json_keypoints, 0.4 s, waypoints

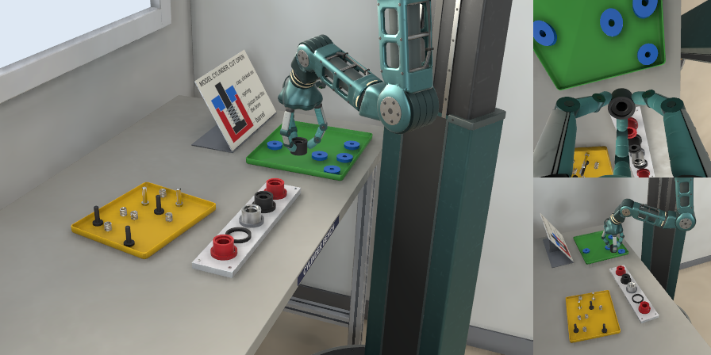R 57 -256 916, -1 -1 -100, 25 97 -1, 34, tips 0 -26 152, 22 12 152, -22 13 152. Base. Camera 1043 892 1576, -55 -71 -45, -79 61 1
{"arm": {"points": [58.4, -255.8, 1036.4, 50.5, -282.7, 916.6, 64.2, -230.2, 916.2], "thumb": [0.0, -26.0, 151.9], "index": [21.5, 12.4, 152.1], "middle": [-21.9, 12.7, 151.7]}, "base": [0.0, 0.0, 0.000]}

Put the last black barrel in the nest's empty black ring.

{"arm": {"points": [189.1, -185.8, 1039.9, 188.8, -205.8, 920.0, 189.1, -166.6, 919.9], "thumb": [0.0, -14.3, 147.7], "index": [5.7, 2.5, 144.1], "middle": [-7.7, 3.8, 144.9]}, "base": [0.1, 0.0, 0.000]}
